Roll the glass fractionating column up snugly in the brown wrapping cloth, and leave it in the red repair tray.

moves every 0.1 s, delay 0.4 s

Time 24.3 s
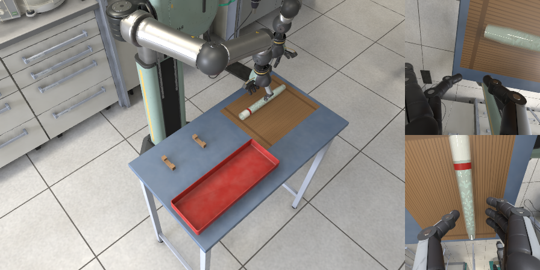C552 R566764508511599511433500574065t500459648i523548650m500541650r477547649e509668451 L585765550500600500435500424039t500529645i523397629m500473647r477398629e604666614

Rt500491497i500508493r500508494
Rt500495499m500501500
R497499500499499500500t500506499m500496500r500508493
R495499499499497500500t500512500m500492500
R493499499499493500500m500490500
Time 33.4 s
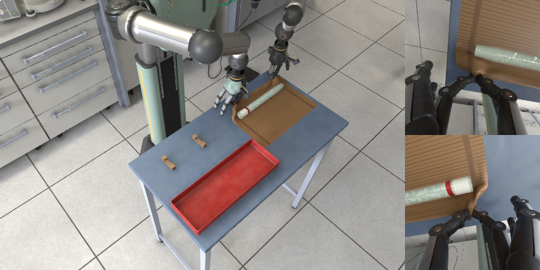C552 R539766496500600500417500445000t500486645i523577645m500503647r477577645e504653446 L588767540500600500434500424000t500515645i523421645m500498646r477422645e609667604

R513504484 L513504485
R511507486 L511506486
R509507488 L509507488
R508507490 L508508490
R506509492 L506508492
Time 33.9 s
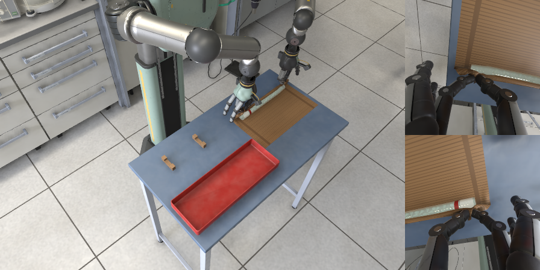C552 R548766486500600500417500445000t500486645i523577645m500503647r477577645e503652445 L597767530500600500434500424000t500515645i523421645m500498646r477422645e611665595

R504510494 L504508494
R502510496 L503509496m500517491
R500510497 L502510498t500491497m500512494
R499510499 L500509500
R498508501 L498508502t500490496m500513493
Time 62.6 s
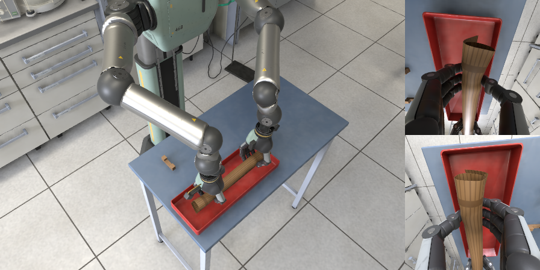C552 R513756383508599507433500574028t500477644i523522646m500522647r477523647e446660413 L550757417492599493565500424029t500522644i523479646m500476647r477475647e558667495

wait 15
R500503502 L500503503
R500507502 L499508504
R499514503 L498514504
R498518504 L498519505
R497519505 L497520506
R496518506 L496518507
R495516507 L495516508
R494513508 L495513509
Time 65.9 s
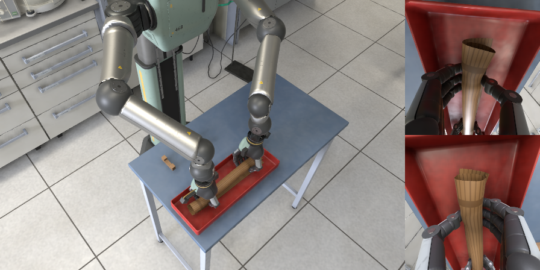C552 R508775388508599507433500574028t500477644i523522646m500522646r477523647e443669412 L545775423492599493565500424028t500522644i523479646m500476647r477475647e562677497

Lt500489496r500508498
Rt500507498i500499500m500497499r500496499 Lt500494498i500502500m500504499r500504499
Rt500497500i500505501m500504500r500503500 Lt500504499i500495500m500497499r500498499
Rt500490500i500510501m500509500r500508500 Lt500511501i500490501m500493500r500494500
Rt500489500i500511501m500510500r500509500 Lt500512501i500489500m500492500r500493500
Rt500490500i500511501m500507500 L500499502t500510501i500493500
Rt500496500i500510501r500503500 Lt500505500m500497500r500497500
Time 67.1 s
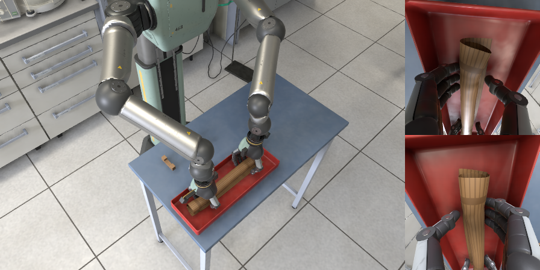C552 R508775388508599507433500574048t500466645i523531646m500532647r477532647e443669412 L545775423492599493565500424048t500534645i523468647m500468647r477468647e561677497

R500480501i500496500 L500481503
R500473502 L499474503
R499468504i500496499 L498468504
R494464509e489481501 L493464510
R489464515e484480502 L488464516
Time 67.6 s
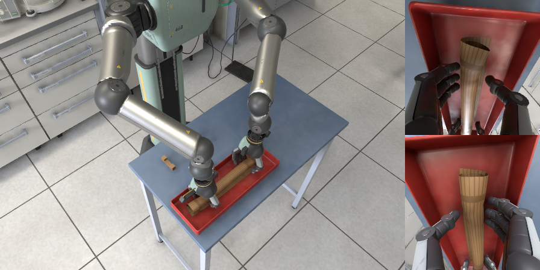C552 R508771388508599507433500574049t500466645i523537647m500532647r477532647e441666412 L545771423492599493565500424049t500534645i523468646m500468647r477468647e563674498

R484465520 L483465520e511472508
R482469522 L482469522e509471508
R485477518 L485477519e505478506
R491485512 L490485513e500483503
R496492506 L496493506
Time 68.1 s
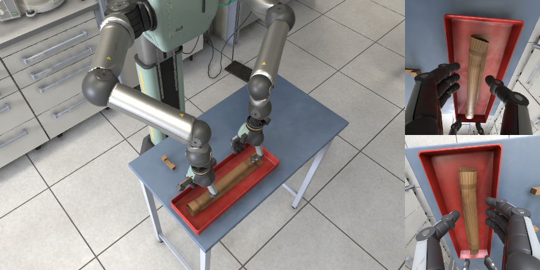C552 R505754392508599507433500574049t500466645i523532646m500532647r477532647e432657413 L541754427492599493565500424049t500534645i523468646m500468647r477468647e570662502

R499497503 L500498502
hold
L500499502
hold
hold
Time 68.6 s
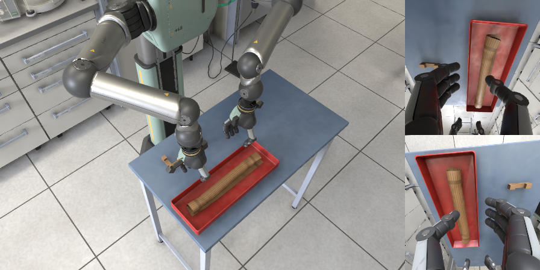C552 R499745399508599507433500574049t500466645i523532646m500532647r477532647e425654414 L536745434492599493565500424049t500534645i523468646m500468647r477468647e572654504

hold
L500499501
hold
hold
hold
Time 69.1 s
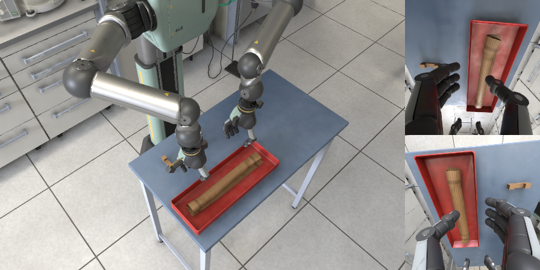C552 R499745399508599507433500574049t500466645i523532646m500532647r477532647e425654414 L536745434492599493565500424049t500534645i523468646m500468647r477468647e572654504

hold
hold
hold
hold
hold
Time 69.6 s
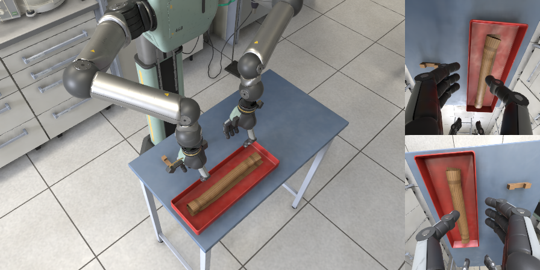C552 R499745399508599507433500574049t500466645i523532646m500532647r477532647e425654414 L536745433492599493565500424049t500534645i523468646m500468647r477468647e572654504

hold
hold
hold
hold
hold
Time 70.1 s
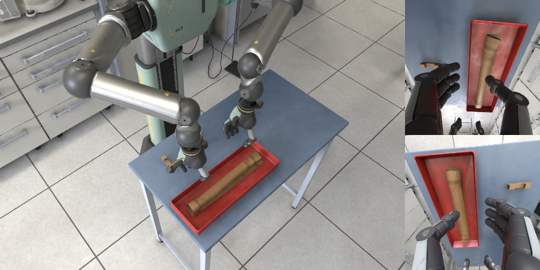C552 R499745399508599507433500574049t500466645i523532646m500532647r477532647e425654414 L536745433492599493565500424049t500534645i523468646m500468647r477468647e572654504

done
